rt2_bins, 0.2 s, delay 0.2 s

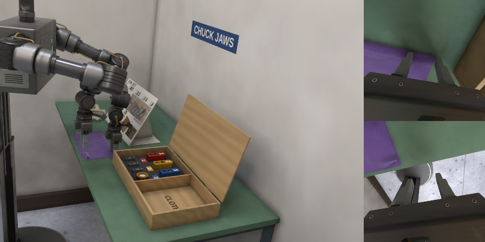R 318 -110 132, 0 0 -100, 35 -94 0, 50. L 445 46 22, 1 0 -100, 34 -94 0, 50. Base. Camera 548 -1688 880, 12 93 -35, 99 -8 12

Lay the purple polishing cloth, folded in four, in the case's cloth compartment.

0 128 128 128 128 128 128 139 128 128 125 128 128 128 138 128 128 128
